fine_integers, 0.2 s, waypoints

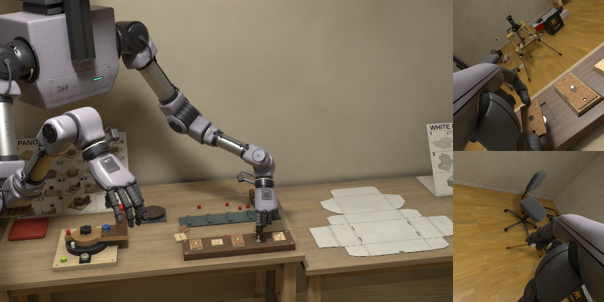R 488 -203 1242, 0 0 -100, 100 0 0, 96, tips 15 -12 123, 26 105 124, 5 106 125, -16 106 122, -40 102 103. L 429 391 897, 2 -10 -100, -68 73 -8, 26, tips 15 -18 109, 23 -74 110, 5 -45 64, -12 -42 57, -28 -39 52. Base. Camera 1451 -933 1879, -61 69 -38, 76 65 -2
48784,-20313,124242,22207,22195,26,9600,1502,-1196,12310,2592,10541,12444,500,10618,12530,-1610,10617,12175,-3972,10201,10319,42936,39051,89706,11451,-28999,1508,2611,1511,-1846,10861,2342,-7449,10980,500,-4463,6395,-1165,-4186,5715,-2754,-3927,5191,0,0,0

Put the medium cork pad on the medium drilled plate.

48797,-20320,124256,22212,22205,26,9600,1500,-1193,12310,2592,10539,12445,500,10616,12531,-1610,10615,12175,-3972,10200,10320,48108,42770,89309,14923,-27619,182,1088,1635,-2398,10754,2343,-6953,10848,500,-4472,6397,-1140,-4008,5844,-2713,-3854,5251,-2,-6,0
